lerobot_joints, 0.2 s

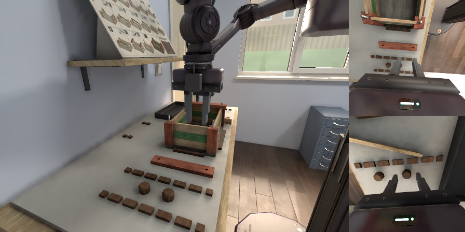R joints 82 22 -124 74 -52 2 50, 508 -153 49, 0 0 -100, 100 9 0, 50. L joints 93 75 -114 116 -70 -9 44, 377 334 175, 0 0 -100, -100 -8 0, 30. Torso joints 946. Camera 251 702 323, 43 -83 -34, -89 -45 -3
{"right_j1.pos": 82.1, "right_j2.pos": 22.3, "right_j3.pos": -124.3, "right_j4.pos": 74.4, "right_j5.pos": -51.8, "right_j6.pos": 2.3, "right_j7.pos": 50.1, "right_grip.pos": 45, "left_j1.pos": 92.9, "left_j2.pos": 74.9, "left_j3.pos": -113.6, "left_j4.pos": 116.3, "left_j5.pos": -70.5, "left_j6.pos": -8.6, "left_j7.pos": 44.4, "left_grip.pos": 27, "t1.pos": 946.2}

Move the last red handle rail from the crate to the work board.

{"right_j1.pos": 84.2, "right_j2.pos": 23.8, "right_j3.pos": -122.2, "right_j4.pos": 77.7, "right_j5.pos": -54.9, "right_j6.pos": 1.7, "right_j7.pos": 54.0, "right_grip.pos": 45, "left_j1.pos": 93.0, "left_j2.pos": 75.0, "left_j3.pos": -113.5, "left_j4.pos": 116.4, "left_j5.pos": -70.6, "left_j6.pos": -8.5, "left_j7.pos": 44.3, "left_grip.pos": 27, "t1.pos": 945.7}
